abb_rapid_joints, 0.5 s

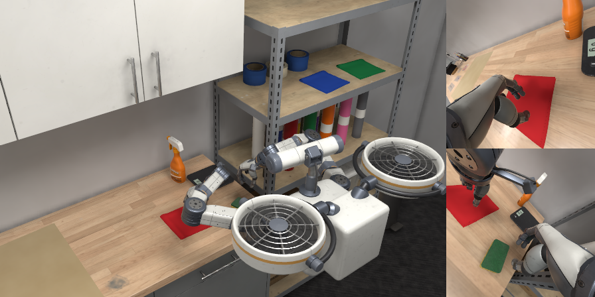R joints 102 21 -75 120 73 -97 82, 372 30 1050, 1 0 -100, 97 26 1, 32, tips 15 24 124, 24 70 125, 6 71 125, -10 40 65, -21 39 59. L joints 114 57 -108 121 67 -96 105, 438 246 979, 0 0 -100, -72 -70 0, 34, tips 15 -23 124, 24 -71 125, 6 -72 125, -10 -40 66, -21 -39 60. Torso joints 528. Camera -921 1076 2326, 68 -48 -55, -58 -81 0
T_ROB_R: MoveAbsJ [102.1,21.0,-74.5,120.4,72.5,-97.3,81.6], vmax, fine, tool0;
T_ROB_R: g_MoveTo 31.9;
T_ROB_R: Set_thumb [15.1,23.5,123.9];
T_ROB_R: Set_index [23.6,70.3,124.8];
T_ROB_R: Set_middle [5.9,70.6,124.8];
T_ROB_R: Set_ring [-10.1,40.1,65.4];
T_ROB_R: Set_little [-21.3,39.1,59.2];
T_ROB_L: MoveAbsJ [113.9,57.3,-107.7,120.9,66.6,-95.9,104.6], vmax, fine, tool0;
T_ROB_L: g_MoveTo 34.0;
T_ROB_L: Set_thumb [14.9,-22.5,124.3];
T_ROB_L: Set_index [23.7,-71.4,125.5];
T_ROB_L: Set_middle [6.3,-71.6,125.2];
T_ROB_L: Set_ring [-9.9,-40.3,66.0];
T_ROB_L: Set_little [-21.0,-39.1,59.7];
Set_torso [528.3];

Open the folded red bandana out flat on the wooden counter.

T_ROB_R: MoveAbsJ [101.8,22.2,-74.5,121.4,72.4,-97.2,81.5], vmax, fine, tool0;
T_ROB_R: g_MoveTo 36.3;
T_ROB_R: Set_thumb [15.1,21.3,124.0];
T_ROB_R: Set_index [23.6,72.7,124.9];
T_ROB_R: Set_middle [5.9,72.5,124.9];
T_ROB_R: Set_ring [-10.2,39.8,66.0];
T_ROB_R: Set_little [-20.8,38.6,59.4];
T_ROB_L: MoveAbsJ [114.5,65.6,-105.4,128.2,65.5,-85.8,85.5], vmax, fine, tool0;
T_ROB_L: g_MoveTo 36.2;
T_ROB_L: Set_thumb [14.9,-21.1,124.5];
T_ROB_L: Set_index [23.8,-72.1,125.6];
T_ROB_L: Set_middle [6.3,-72.4,125.3];
T_ROB_L: Set_ring [-10.0,-40.5,66.2];
T_ROB_L: Set_little [-20.6,-39.1,60.0];
